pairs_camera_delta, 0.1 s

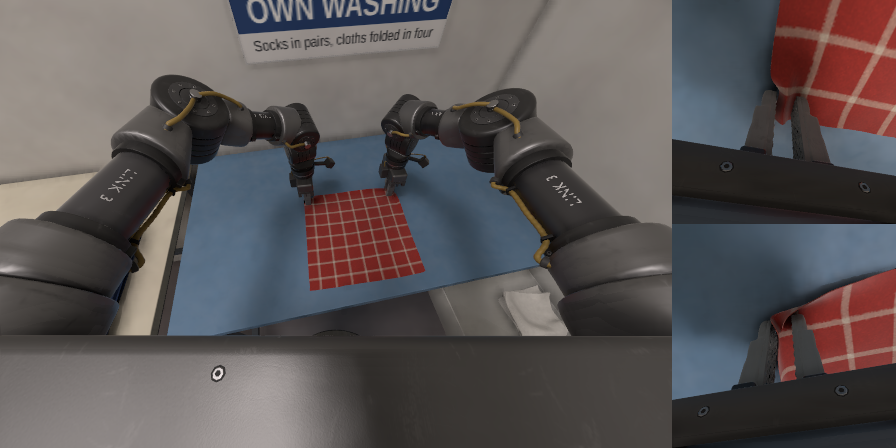R 185 -120 795, 0 56 83, 14 82 -56, 16. L -97 -86 773, 0 57 82, 14 82 -56, 16. Base. Head 0 57. Camera 1416, 0 -54 -84

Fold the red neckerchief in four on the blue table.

R: position x=+1 y=+6 z=-1 rotation rx=-0.2 ry=+0.0 rz=+0.1 grip=-7 | L: position x=+1 y=+5 z=-1 rotation rx=-0.2 ry=+0.0 rz=-0.1 grip=-7 | base forward=+0 left=+0 turn_left=+0.0
